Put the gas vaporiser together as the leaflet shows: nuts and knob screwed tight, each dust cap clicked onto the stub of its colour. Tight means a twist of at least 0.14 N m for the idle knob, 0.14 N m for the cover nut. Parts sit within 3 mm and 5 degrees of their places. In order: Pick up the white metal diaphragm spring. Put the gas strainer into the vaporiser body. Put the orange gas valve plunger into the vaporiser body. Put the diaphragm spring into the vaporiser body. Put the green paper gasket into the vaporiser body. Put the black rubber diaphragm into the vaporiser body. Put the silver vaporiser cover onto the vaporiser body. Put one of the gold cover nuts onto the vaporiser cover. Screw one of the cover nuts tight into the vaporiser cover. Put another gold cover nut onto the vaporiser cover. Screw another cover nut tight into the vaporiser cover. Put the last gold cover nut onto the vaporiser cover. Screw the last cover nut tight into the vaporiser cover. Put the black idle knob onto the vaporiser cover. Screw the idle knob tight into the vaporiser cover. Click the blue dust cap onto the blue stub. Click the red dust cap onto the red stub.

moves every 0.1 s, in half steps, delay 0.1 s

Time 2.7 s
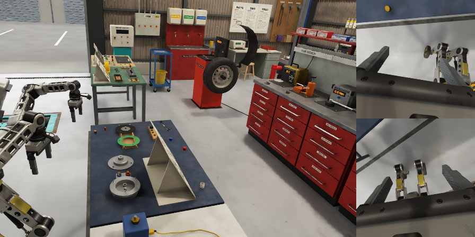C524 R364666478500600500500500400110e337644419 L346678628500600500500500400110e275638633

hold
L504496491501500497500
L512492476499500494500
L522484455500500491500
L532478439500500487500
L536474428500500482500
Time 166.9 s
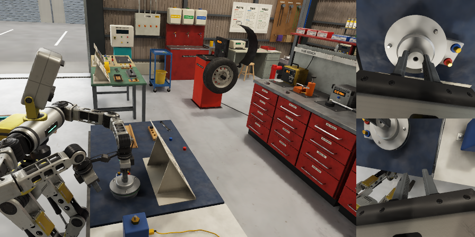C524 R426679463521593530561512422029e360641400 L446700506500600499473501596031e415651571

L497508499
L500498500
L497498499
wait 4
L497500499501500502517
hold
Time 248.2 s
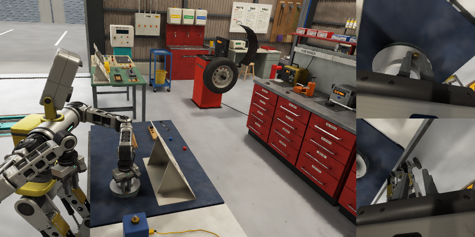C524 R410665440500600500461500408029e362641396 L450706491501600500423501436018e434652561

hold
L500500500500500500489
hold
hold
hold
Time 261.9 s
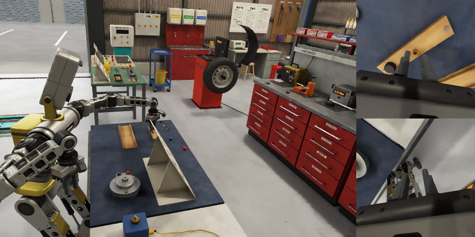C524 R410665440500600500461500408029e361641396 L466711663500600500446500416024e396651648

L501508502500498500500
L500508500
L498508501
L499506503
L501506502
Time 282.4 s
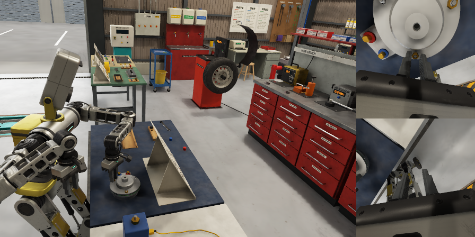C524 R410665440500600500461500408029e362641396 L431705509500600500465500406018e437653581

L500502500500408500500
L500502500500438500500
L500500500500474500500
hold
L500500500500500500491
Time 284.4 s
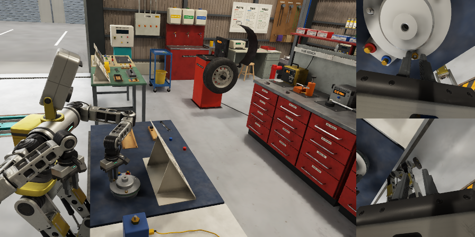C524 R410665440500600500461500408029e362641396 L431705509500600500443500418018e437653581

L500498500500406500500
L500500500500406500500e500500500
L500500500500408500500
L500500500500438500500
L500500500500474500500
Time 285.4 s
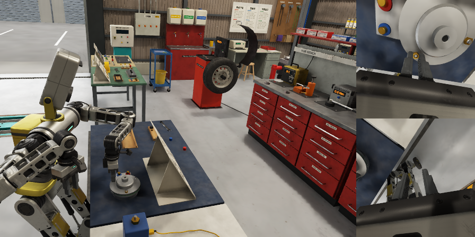C524 R410665440500600500461500408029e362641396 L431705509500600501528501404012e437654581

L502500499500504500500
L500500500500532500500
L500500500500568500500
L500500500500588500500
L500500500500594500500
L500500500498594501500
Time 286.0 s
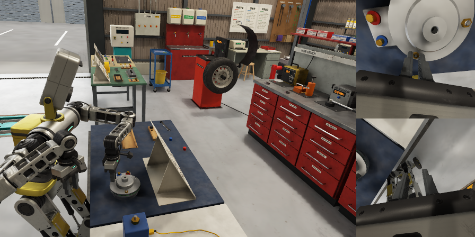C524 R410665440500600500461500408029e362641396 L431705509500600501486501401012e437654581

L500500500498592501506
L499500498500562500500e501492502
L498500501
L500500500500474500500
L500502500500432500500
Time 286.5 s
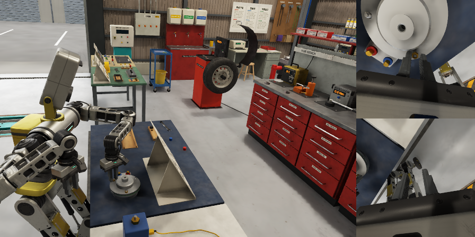C524 R410665440500600500461500408029e362641396 L431705509500600500431500428018e437652581

L502500499500410500500
L502500499500406500500e500502500
L502500499500406500500
L501500502500408500500
L500500500500438500500
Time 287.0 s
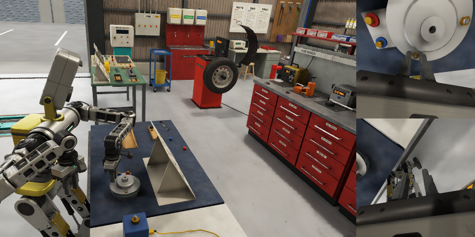C524 R409665440500600500461500408029e362641396 L431705509500600500500500400018e437654581

L500500500500474500500
hold
L500500500500500500491
hold
hold
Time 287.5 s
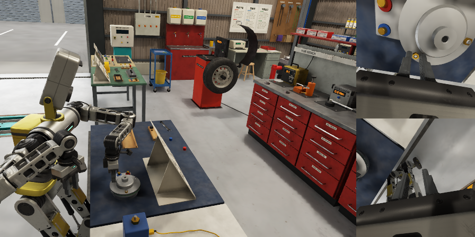C524 R410665440500600500461500408029e362641396 L431705509500600500528500404013e437655581

hold
L500500500500504500500
L500500500500532500500
L500500500500568500500
L500502500500588500500
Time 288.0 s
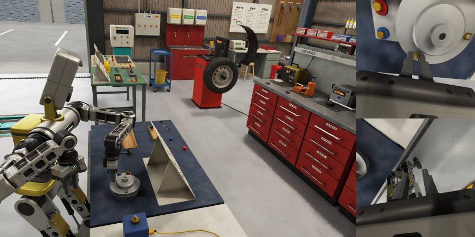C524 R410665440500600500461500408029e362641396 L431705509500600500512500401012e437655581

L500502500500594500500
L500502500500594500500e502488504
L500502500500590500500
L500500500500562500500
L500500500500526500500
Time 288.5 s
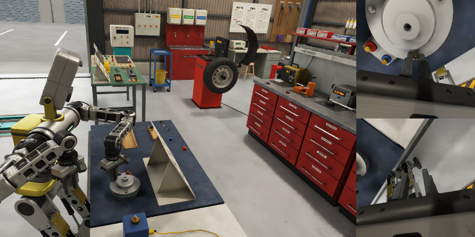C524 R409665440500600500461500408029e362641396 L431705509500600500435500424012e437652581

hold
hold
L500500500500500500506
hold
hold
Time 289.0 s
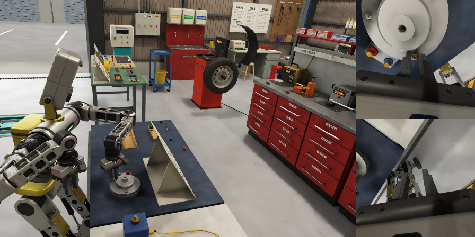C524 R410665440500600500461500408029e362641396 L431705509500600500430500428018e437652581

hold
L500500500500486500500
L499500498500450500500
L499500498500420500500
L500500500500408500500
L501500502500406500500e499506503
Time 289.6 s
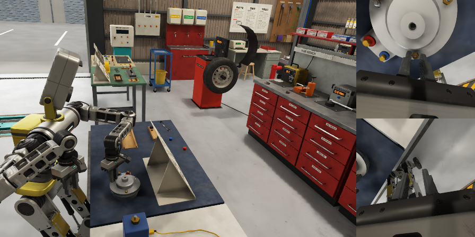C524 R410665440500600500461500408029e362641396 L431705509500600500457500410018e437653581

L501500502500406500500
L500500500500420500500
L500500500500456500500
L500500500500486500500
hold
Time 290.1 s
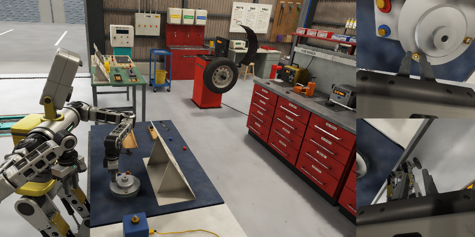C524 R410665440500600500461500408029e362641396 L431705510500600500527500404018e437655581

L500502500500500500491
hold
hold
hold
L500500500500516500500
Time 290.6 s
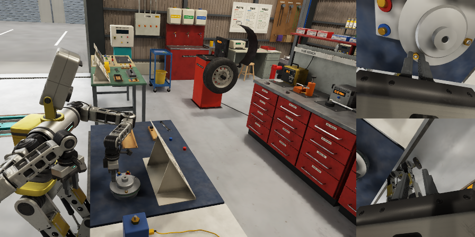C524 R410665440500600500461500408029e361641396 L431705509500600500528500404012e437655581

L498502501500552500500
L498502501500580500500e502488499
L498502501500592500500
L500502500500594500500
L500502500500594500500
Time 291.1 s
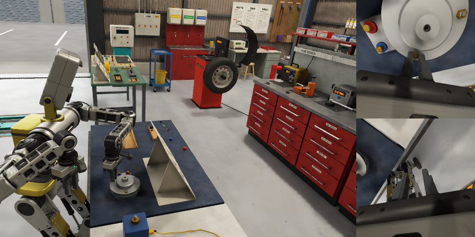C524 R410665440500600500461500408029e362641396 L431705509500600500469500405012e437653581

L498502501500578500514
L497500499500544500506
L499500498
hold
L502500499500484500500
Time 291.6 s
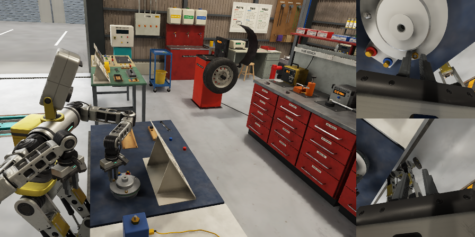C524 R410665440500600500461500408029e362641396 L431705509500600500430500428018e437653581

L501500502500450500500
L501500502500420500500e500498500
L500498500500408500500
L500498500500406500500
L500500500500406500500
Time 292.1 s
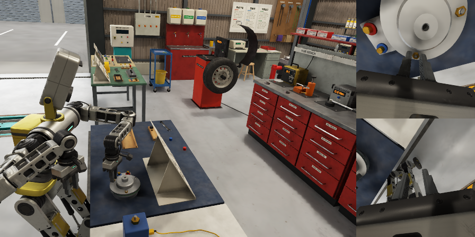C524 R410665440500600500461500408029e362641396 L431705509500600500482500402018e437653581

L500500500500420500500
L499500498500456500500
L500500500
hold
L500500500500500500491
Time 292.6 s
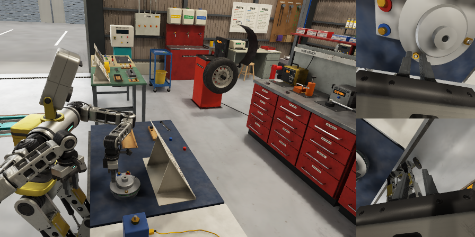C524 R410665440500600500461500408029e362641396 L431705509500600500528500404018e437655581

L500500500
hold
hold
L500500500500514500500
L500502500500550500500
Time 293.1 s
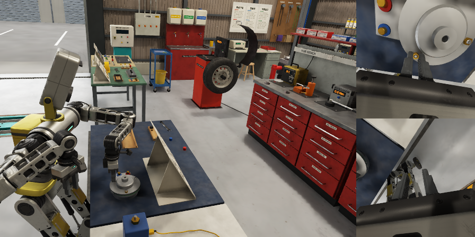C524 R410665440500600500461500408029e362641396 L431705509500600500527500404012e437655581

L500502500500582500500
L500502500500592500500e502488504
L502502499500594500500
L502502499500594500500
L502502499500580500515
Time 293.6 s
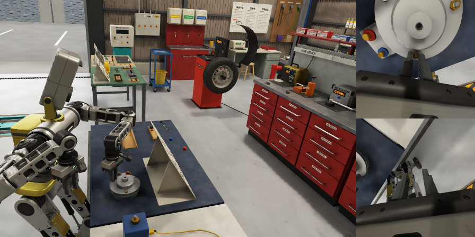C524 R409665440500600500461500408029e362641396 L431705510500600500453500412012e437653581

L500502500500544500506
hold
L500502500
L500500500500484500500
L502500499500450500500
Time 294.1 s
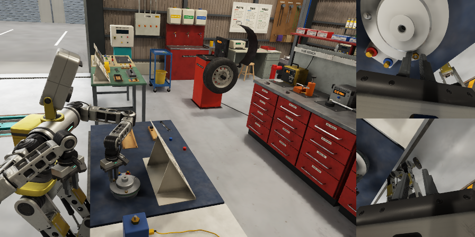C524 R410665440500600500461500408029e362641396 L431706510500600500431500427018e437653581

L501498497500420500500
L500498500500408500500e500500500
L500500500500406500500
L500500500500406500500
L499500498500420500500
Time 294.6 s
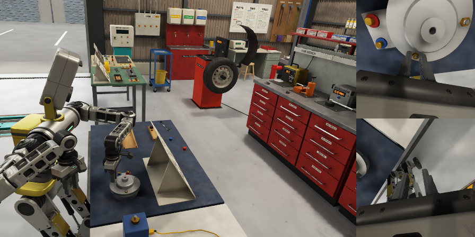C524 R410665440500600500461500408029e362641396 L431706509500600500500500400018e437654581

L500498500500456500500
hold
hold
L500500500500500500491
hold
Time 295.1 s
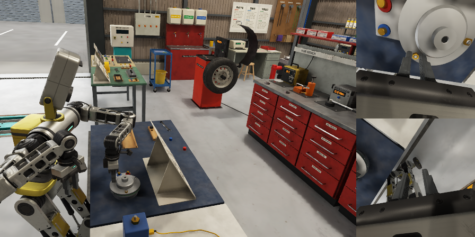C524 R410665440500600500461500408029e362641396 L431705509500600500528500404018e437655581

hold
hold
L500500500500516500500
L500502500500550500500
L500502500500580500500
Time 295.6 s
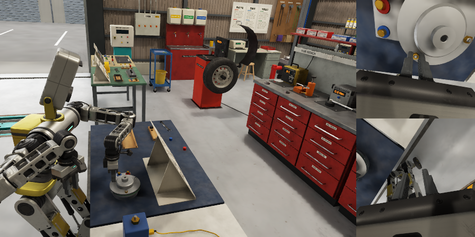C524 R410665440500600500461500408029e362641396 L431705509500600500519500402012e437655581

L500502500500592500500
L500502500500594500500e502488504
L500502500500594500500
L500502500500580500500
L500502500500544500500
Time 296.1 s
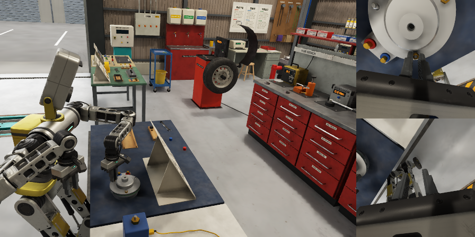C524 R409665440500600500461500408029e362641396 L431705509500600500439500420012e437653581

hold
hold
L500502500500500500506
hold
L500500500500496500500
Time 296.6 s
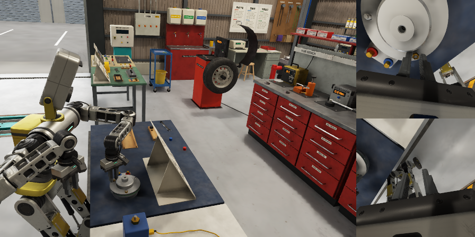C524 R410665440500600500461500408029e362641396 L431706509500600500430500429018e437653581

L500498500500466500500
L500498500500430500500
L500500500500412500500
L500498500500408500500e500500500
L500498500500406500500
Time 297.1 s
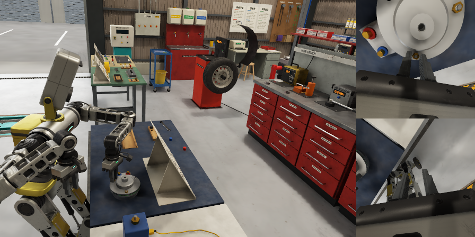C524 R410665440500600500461500408029e362641396 L431706510500600500474500404018e437654581

L499500498500408500500
L499502498500438500500
L500500500500474500500
hold
L500500500500500500491
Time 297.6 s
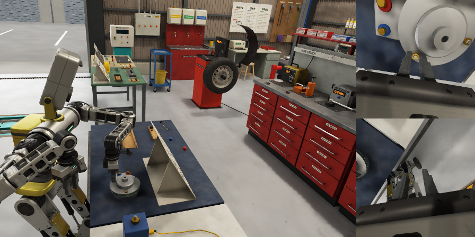C524 R410665440500600500461500408029e362641396 L431705509500600500528500404018e437655581

L500500500
hold
hold
L500500500500502500500
L500500500500532500500
L500502500500568500500
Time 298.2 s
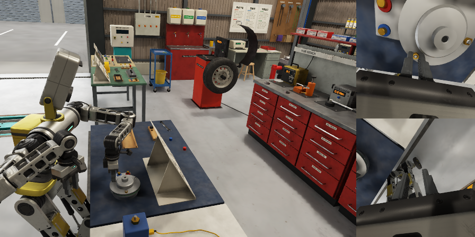C524 R410665440500600500461500408029e362641396 L431705509500600500525500403012e437655581

L500502500500588500500
L503500501500594500500
L503500501500594500500e502486504
L500500500500592500514
L500500500500562500506
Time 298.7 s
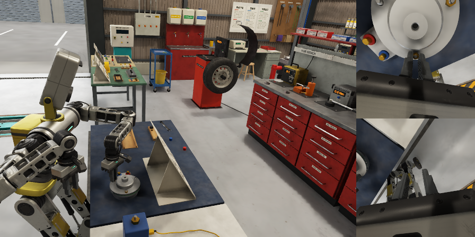C524 R409665440500600500461500408029e362641396 L431705509500600500446500416013e437653582

hold
L500498500500474500500
L502498499502432499500
L499500498502410499500
L499502498500406500500
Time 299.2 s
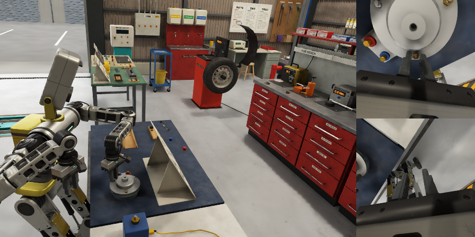C524 R410665440500600500461500408029e362641396 L431705509500600501457501410018e437653581

L500500500500406500500
L500500500500408500500e500500500
L500500500500438500500
L500500500500474500500
hold
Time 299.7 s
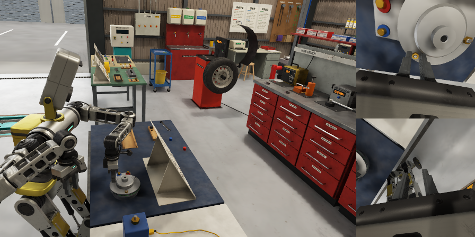C524 R410665440500600500461500408029e362641396 L431705509500600501527501404018e437654581

L500500500500500500491
hold
hold
hold
L500500500500504500500
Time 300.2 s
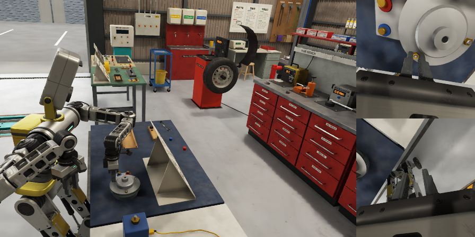C524 R410665440500600500461500408029e362641396 L431705509500600501528501404012e437654581

L500502500500532500500
L500502500500568500500
L500502500500588500500
L500502500498594501500
L500502500498594501500
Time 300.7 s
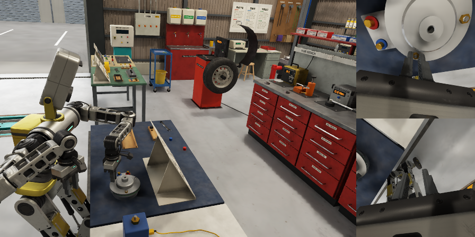C524 R410665440500600500461500408029e362641396 L431705509500600501478501403012e437654581

L499502498500592500514
L499502498500562500506
L499502498500526500500
hold
L500500500500498500500
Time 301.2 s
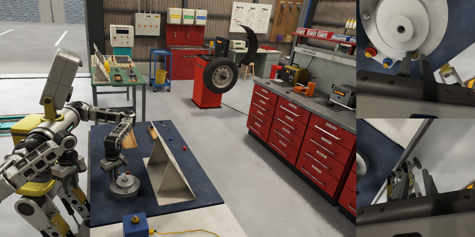C524 R410665440500600500461500408029e362641396 L431706509500600500430500428018e437653581

L500500500500468500500e501494502
L501500502500430500500
L501498502500410500500
L500498500500406500500
L500500500500406500500
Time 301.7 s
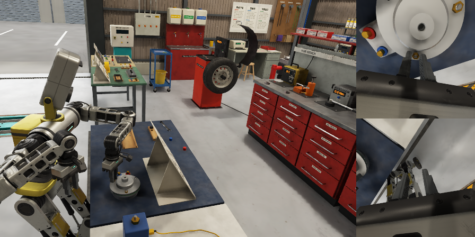C524 R410665440500600500461500408029e362641396 L431706509500600500474500403018e437653581

L500500500500410500500
L500500500500438500500
L500500500500474500500
hold
L500500500500500500491
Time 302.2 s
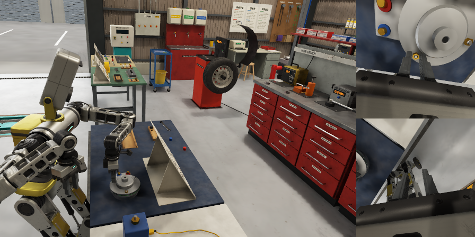C524 R410665440500600500461500408029e362641396 L431706509500600500528500404018e437655581

hold
hold
hold
L500500500500504500500
L500500500500532500500e501490497
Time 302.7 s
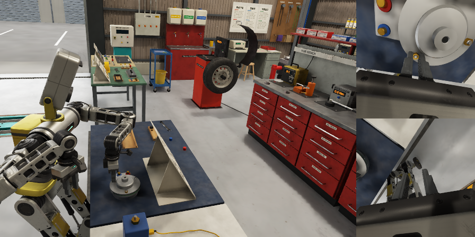C524 R410665440500600500461500408029e362641396 L431706509500600500527500404012e437655581

L500500500500568500500
L500500500500588500500
L497500499500592500500
L499500498500594500500
L500500500500592500500
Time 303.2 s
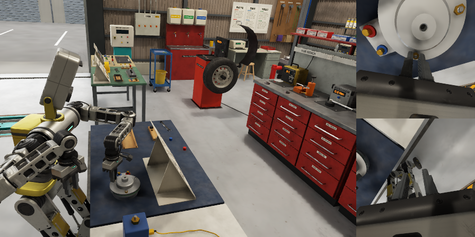C524 R410665440500600500461500408029e362641396 L431706509500600500462500408012e437653581

L500500500500562500500
L499500498500526500500
hold
hold
L499500498500500500515
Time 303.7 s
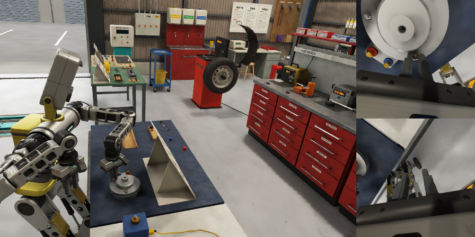C524 R410665440500600500461500408029e362641396 L431706509500600501430501428012e437653581

L499500498500500500506
hold
L501500502
L501500502500496500500
L500500500500468500500e501494502
